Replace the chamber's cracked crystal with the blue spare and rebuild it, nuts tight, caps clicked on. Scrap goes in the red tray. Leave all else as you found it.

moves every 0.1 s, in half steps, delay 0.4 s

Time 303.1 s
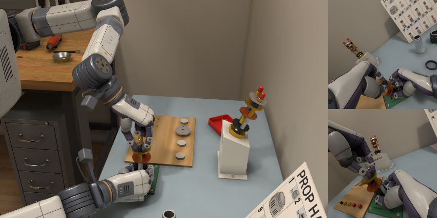C530 R483653437515536592599488488007t522531624i517563625m506543572r490540564l479539558e380638355 L482633434502600500401502511002t515465624i516440625m507455563r490458556l478458551e457569519

L504498500l500500503
L504490500m500499503r500500502l500500502
L504476500m500500502l500500502
L504466498m500500502r500500501e495476503
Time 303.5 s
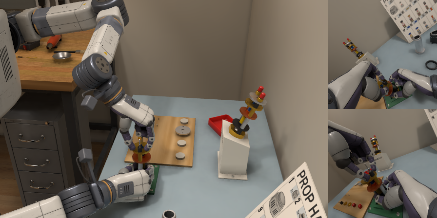C530 R483653437515536592599488488007t522531624i517563625m506543572r490540564l479539558e380638355 L482633434502600500401502511011t515471624i515434625m506457569r490460562l478460556e457569519

L504460498m500500502e494472501
L504460500e494474505
L505466509
L506468520
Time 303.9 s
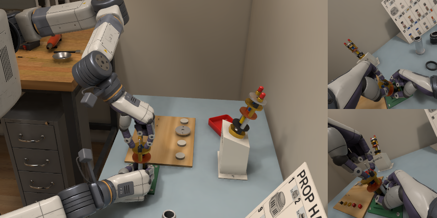C530 R483653437515536592599488488007t522531624i517563625m506543572r490540564l479539558e380638355 L482630434502600499401502511011t515472624i515434625m506457572r490460565l478461559e457567520

L504476538
L502484557
L503496577e499488577
L504504592
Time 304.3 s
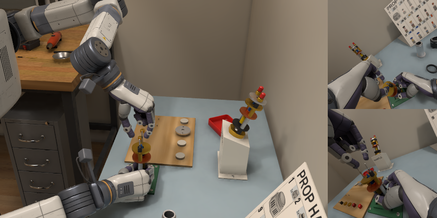C530 R483653437515536592599488488007t522531624i517563625m506543572r490540564l479539558e380638355 L482622435502600500401502511011t515472624i515435625m506457574r490460566l478461559e456563521

L504516606
L502524609
L502532609e483514607
L503536606e477516604
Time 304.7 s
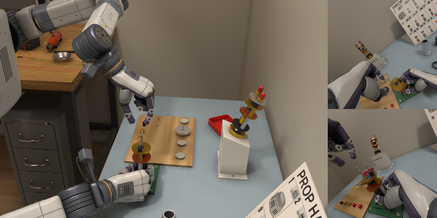C530 R483653437515536592599488488007t522531624i517563625m506543572r490540564l479539558e380638355 L482618448503600499401503511011t515472624i515435625m506457574r490460566l478461559e456560537

L503544606e471522602
L502550605e467530598
L503558599e463534591
L504564592
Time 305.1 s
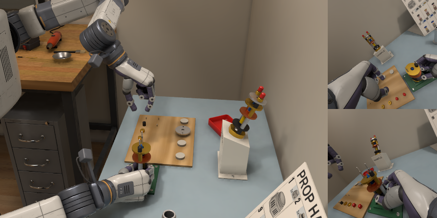C530 R483653437515536592599488488007t522531624i517563625m506543572r490540564l479539558e380638355 L481623470502600499401503511011t515472624i515435625m506457574r490460566l478461559e453563558

L502570580
L503574568
L502572548
L505566531e489532522
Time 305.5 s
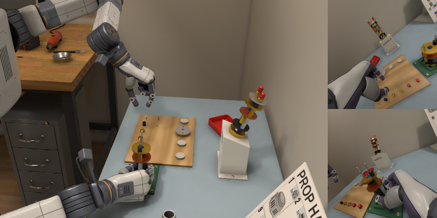C530 R483653437515536592599488488007t522531624i517563625m506543572r490540564l479539558e380638355 L481633490502600499401502511011t515472624i515435625m506457574r490460566l478461559e445570577

L504554516e496522506
L504542507
L503528501
L506516499
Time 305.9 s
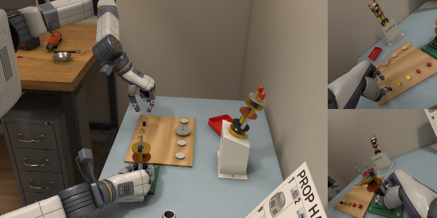C530 R483653437515536592599488488007t522531624i517563625m506543572r490540564l479539558e380638355 L481647503502600499401502511011t515472624i515435625m506457574r490460566l478461559e440579586

L504510498
L504506498
hold
hold
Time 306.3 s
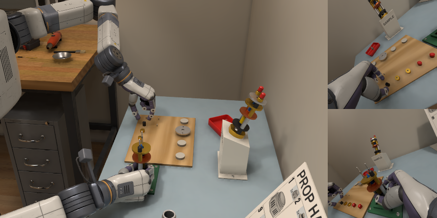C530 R483653437515536592599488488007t522531624i517563625m506543572r490540564l479539558e381638354 L481654505502600500401502511011t515472624i515435625m506457574r490460566l478461559e441581586

L504508498
L502514499
L502518499
L503516501
L504514500
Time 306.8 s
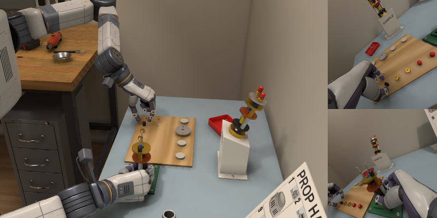C530 R483653437515536592599488488007t522531624i517563625m506543572r490540564l479539558e381638354 L481655505502600500401502511011t515472624i515435625m506457574r490460566l478461559e441582586

L504510500
L504506498
hold
Lt500495500i500504500
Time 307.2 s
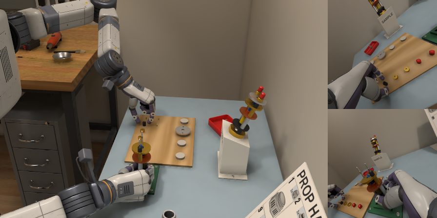C530 R483653437515536592599488488007t522531624i517563625m506543572r490540564l479539558e381638354 L481657505502600500401502511011t515472624i515435625m506457574r490460566l478461559e441583586

hold
Li500504500
Lt500496500i500505500
Lt500496500
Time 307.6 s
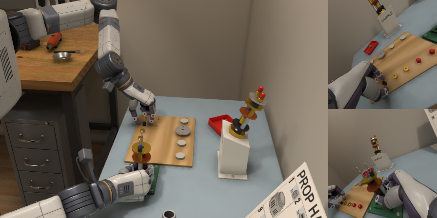C530 R483653437515536592599488488007t522531624i517563625m506543572r490540564l479539558e381638354 L481658505502600500401502511010t515471624i515435625m506457574r490460566l478461559e441584586

Li501505500
Lt500496500i500502500
Lt500498499i500503499
Lt501494498i501507498m500500499r500500499l501500499
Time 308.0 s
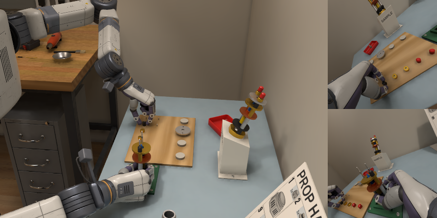C530 R483653437515536592599488488007t522531624i517563625m506543572r490540564l479539558e381638354 L481658504502600500401502511002t515465624i516441626m506456574r490460566l478461559e441584586

Lt501490496i502511496m500500497r500500497l501500497
Li502512496
Lt501489497i502512496m500500497r500500497
Lm500500497r500500497l501499498
Lm500500497l501499498
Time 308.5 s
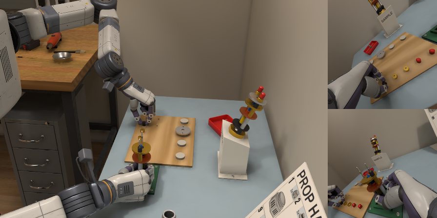C530 R483653437515536592599488488007t522531624i517563625m506543572r490540564l479539558e381638354 L481658505502600500401502511000t515464624i516442626m506456574r490460566l478461559e441584586

Lm500500497r500500497l500500498
Lm500500497r500500497l500500498
L504500498
L504494498m500500497r500499497l500499498
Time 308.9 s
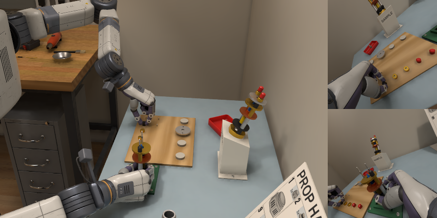C530 R483653437515536592599488488007t522531624i517563625m506543572r490540564l479539558e381638354 L481658505502600500401502511000t515463624i516443625m506456570r490460562l479460556e441584586

L504484498
L503476501
L504468498m500499498r500499499l500499499e496476502
L504462495
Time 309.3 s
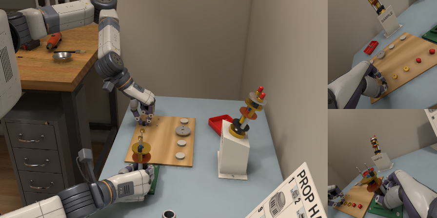C530 R483653437515536592599488488007t522531624i517563625m506543572r490540564l479539558e381638354 L481658504502600500401502511000t515463624i516443626m506456566r490460558l479460553e441583586

L504452487
L504442478m500500499r499499499
L505432462
L506428441e527456455
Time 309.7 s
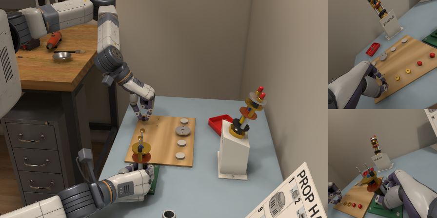C530 R483653437515536592599488488007t522531624i517563625m506543572r490540564l479539558e381638354 L481651504502600499401502511000t515463624i516443626m507455564r490459557l478459552e440579586

L507428425e534450435
L508432410e538450420
L506442402e538460411
L508450397e535466406
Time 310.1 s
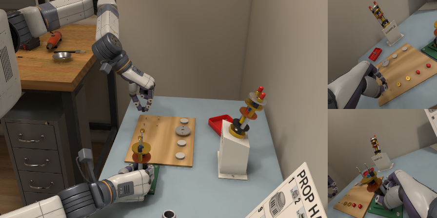C530 R483653437515536592599488488007t522531624i517563625m506543572r490540564l479539558e380638354 L481638497502600499401502511000t515463624i516443626m507455563r489458556l478458551e443573581

L509458394500502500500e531468401
L509464390
L508472393
L509482399
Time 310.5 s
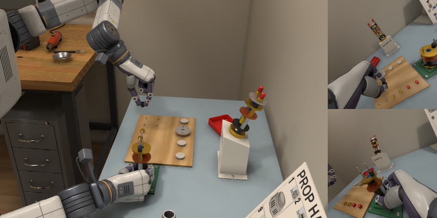C530 R483653437515536592599488488007t522531624i517563625m506543572r490540564l479539558e381638354 L482625479502600500401502511000t515463624i516443626m507455563r489458556l478458551e451564564

L507492409
L508502422500500500500
L508510440e502500438
L506516459
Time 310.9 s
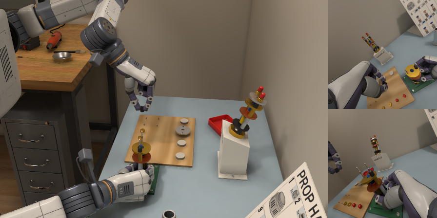C530 R483653437515536592599488488007t522531624i517563625m506543572r490540564l479539558e380638355 L483619458502600500401502512000t515463624i516443625m507455563r489458556l478458551e455561544

L505518475
L505518488
L506512495
L505508497
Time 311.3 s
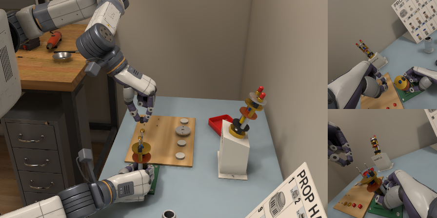C530 R483653437515536592599488488007t522531624i517563625m506543572r490540564l479539558e380638355 L483620445502600500401502511000t515463624i516443625m507455563r489458556l478458551e456561531

hold
hold
hold
L504504498
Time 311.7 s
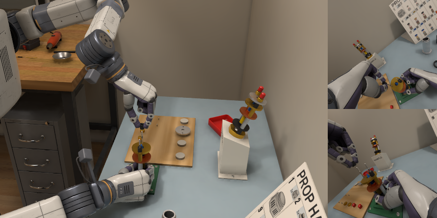C530 R483653437515536592599488488007t522531624i517563625m506543572r490540564l479539558e380638354 L483622443502600500401502512000t515463624i516443625m507455563r489458556l478458551e457562529

L504504495
L504508495
L504512495
L504514498
L504514498
L504516500
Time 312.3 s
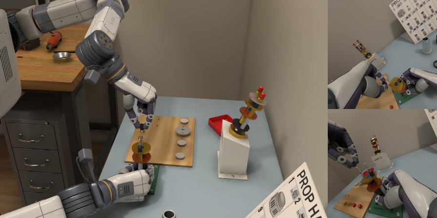C530 R483653437515536592599488488007t522531624i517563625m506543572r490540564l479539558e380638354 L483622443502600500401502512000t515463624i516443625m507455563r489458556l478458551e457563529

L504516500
L504516500
L504514500
L504514498
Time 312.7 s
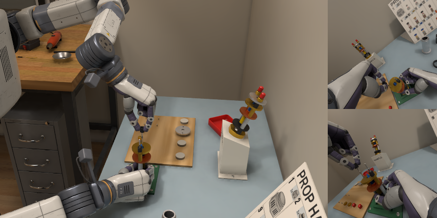C530 R483653437515536592599488488007t522531624i517563625m506543572r490540564l479539558e380638354 L483624443502600500401502512000t515463624i516443625m507455563r489458556l478458551e457564529

L504514498
L504516498
L504516500
L504514500
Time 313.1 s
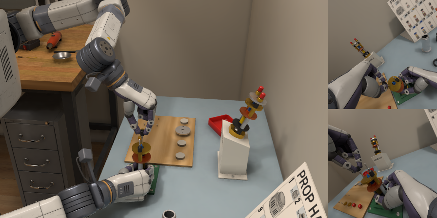C530 R483653437515536592599488488007t522531624i517563625m506543572r490540564l479539558e380638354 L483627443502600500401502512000t515463624i516443625m507455563r489458556l478458551e457565529

L504514500
L504514498
L504516498t502489496r500499500
L504514498
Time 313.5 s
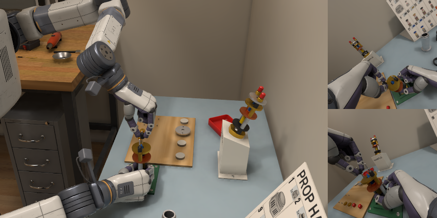C530 R483653437515536592599488488007t522531624i517563625m506543572r490540564l479539558e380638354 L483629443502600500401502512000t515463624i516443625m507455563r489458556l478458551e458567528

L504514500
L504512500
hold
hold
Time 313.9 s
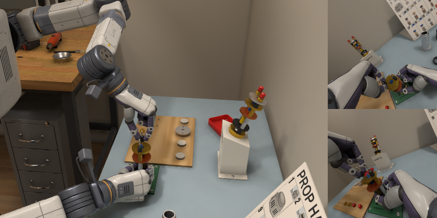C530 R483653437515536592599488488007t522531624i517563625m506543572r490540564l479539558e380638354 L483632443502600500401502512000t515463624i516443625m507455563r490457556l478458551e458568528

hold
Lt501495498i501505498
Lt500501500i500501500
Lt500502500i500498500
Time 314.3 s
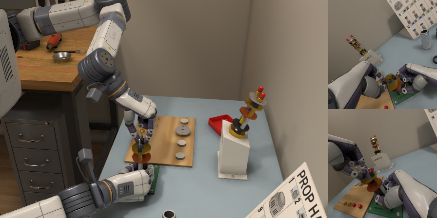C530 R483653437515536592599488488007t522531624i517563625m506543572r490540564l479539558e380638354 L483633443502600500401502512001t516465624i516442626m507455563r490457556l478458551e458569528

Lt500504500i499496500
Lt500507500i499492500m500500502r500501502l500501501
Lt500507500i499493500m500500504r500502504l500500503
Lt500504500i500496500m500501504r500501503l500501504
Li500499500m500501507r500501506
L504500498m500500504l501503504
L504494498m500499504r500501505l501502503
L504484498m500500502l501501503e496484502
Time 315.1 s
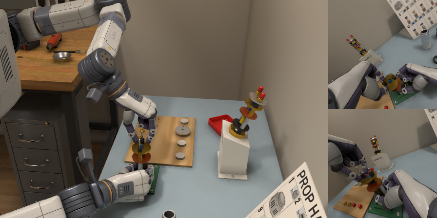C530 R483653437515536592599488488007t522531624i517563625m506543572r490540564l479539558e380638354 L483633443502600500401502512011t515471624i515435626m507455566r490459559l478459553e458569528

L504472500m500500502r500500502e495476503
L504462500m499500502l501500502
L504458500
L505462502t500512501i500488500m500500502l500500501
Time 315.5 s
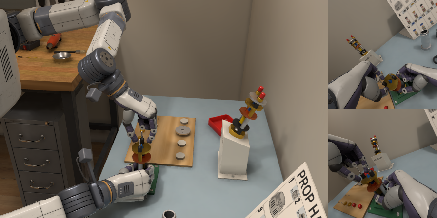C530 R483653437515536592599488488007t522531624i517563625m506543572r490540564l479539558e380638354 L483632443502600500401502512012t515472624i515434626m507456571r490460564l478461558e458568528

L512468510t500520501i500481500
L519478524t500518500m500501501
L530486541
L541498558
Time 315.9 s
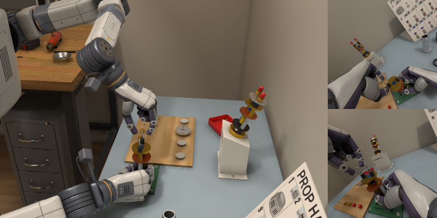C530 R483653437515536592599488488007t522531624i517563625m506543572r490540564l479539558e380638355 L483624443502600500401502512012t515472624i515434626m506456573r490460566l479461560e457563529

L549508574e497506569
L556520584i500499500e494510577
L560530591e492516581
L559540594e490524577
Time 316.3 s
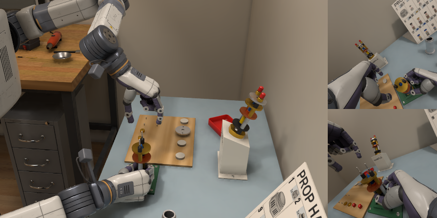C530 R483653437515536592599488488007t522531624i517563625m506543572r490540564l479539558e380638355 L486620448502600500401502512039t515490625i515416626m506456574r490460566l478461560e457562534

L558546592
L559556589
L555562582
L550572576
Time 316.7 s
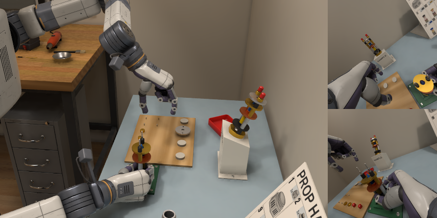C530 R483653437515536592599488488007t522531624i517563625m506543572r490540564l479539558e380638355 L497623466502600500401502512041t515492624i515415626m506457574r490460566l478461560e455565552

L542576564e490538539
L534578550e493532526
L525570532
L516560519
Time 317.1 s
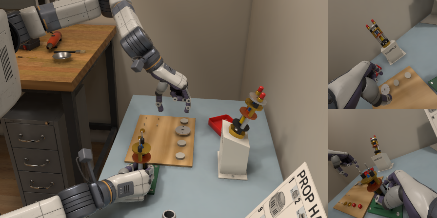C530 R483653437515536592599488488007t522531624i517563625m506543572r490540564l479539558e380638354 L507634484502600500401502512041t516492624i515415626m506457574r490460566l478461560e453573565

L511548508
L505536502
L504524498
L502514499
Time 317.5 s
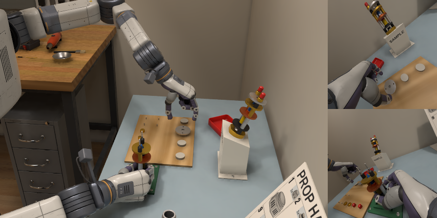C530 R483653437515536592599488488007t522531624i517563625m506543572r490540564l479539558e381638354 L513648493502600500401502512041t515492624i515415626m506457574r490460566l478461560e452580568

L504508498
hold
hold
hold
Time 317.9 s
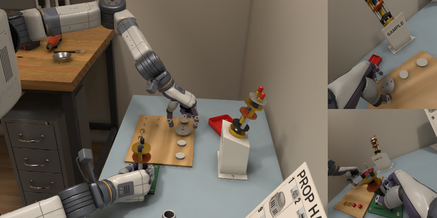C530 R483653437515536592599488488007t522531624i517563625m506543572r490540564l479539558e381638354 L513654494502600500401502512041t515492624i515415626m506457574r490460566l478461560e452583568

L502508499
L500514500
L500518500
L502518499
L504516498
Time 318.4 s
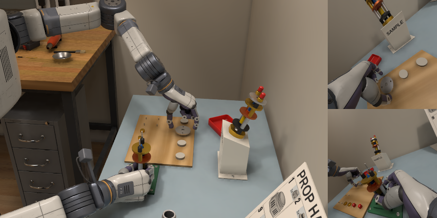C530 R483653437515536592599488488007t522531624i517563625m506543572r490540564l479539558e381638354 L513655494502600500401502512041t515492624i515415626m506457574r490460566l478461560e452583568

L504512498
hold
hold
Lt500495500i500504500
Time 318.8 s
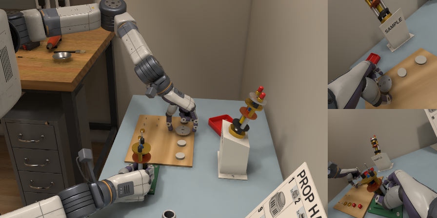C530 R483653437515536592599488488007t522531624i517563625m506543572r490540564l479539558e381638354 L513658494502600500401502512041t515492624i515415626m506457574r490460566l478461560e452585568

hold
Lt500495500i500504500
Lt500496500i500504500
Li500505500
Lt500497500i500505500
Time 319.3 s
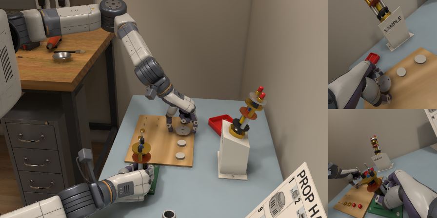C530 R483653437515536592599488488007t522531624i517563625m506543572r490540564l479539558e381638354 L513658493502600500401502512036t515488624i515417626m506457574r490460566l478461560e452585568

Lt500497500i500505500
Lt500499500i500502500
Lt500494500i500506499m500500499r500500499l501500499
Lt501490499i501510498m500500497r500500497l501500497
